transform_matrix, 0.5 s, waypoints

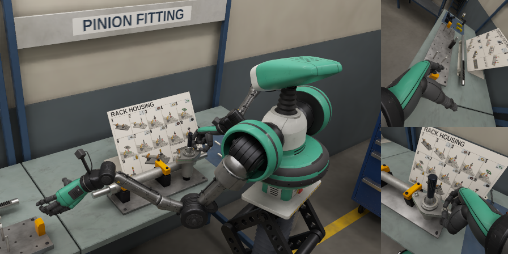R 357 24 139, 7 37 -93, 99 -11 3, 1, tips 16 35 106, 19 58 110, 7 45 63, -10 42 56, -22 41 51. L 525 609 162, 88 -3 -48, 13 -95 30, 96, tips 15 12 123, 21 -106 124, 4 -106 125, -13 -107 122, -28 -104 102. Base. Camera -489 1260 1091, 51 -71 -49, -78 -62 8
right matrix: 0.092 0.993 0.070 0.357 0.922 -0.112 0.371 0.024 0.376 0.031 -0.926 0.139; gripper: 0.001; thumb: 0.016 0.035 0.106; index: 0.019 0.058 0.110; middle: 0.007 0.045 0.063; ring: -0.010 0.042 0.056; little: -0.022 0.041 0.051
left matrix: 0.466 0.127 0.875 0.525 0.322 -0.946 -0.034 0.609 0.824 0.298 -0.482 0.162; gripper: 0.096; thumb: 0.015 0.012 0.123; index: 0.021 -0.106 0.124; middle: 0.004 -0.106 0.125; ring: -0.013 -0.107 0.122; little: -0.028 -0.104 0.102
base: 0.000 0.000 0.000

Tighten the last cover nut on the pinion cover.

right matrix: 0.102 0.992 0.070 0.356 0.921 -0.121 0.370 0.021 0.375 0.027 -0.927 0.137; gripper: 0.005; thumb: 0.016 0.032 0.106; index: 0.019 0.061 0.110; little: -0.021 0.041 0.052
left matrix: 0.466 0.127 0.875 0.524 0.321 -0.946 -0.034 0.608 0.824 0.297 -0.482 0.163
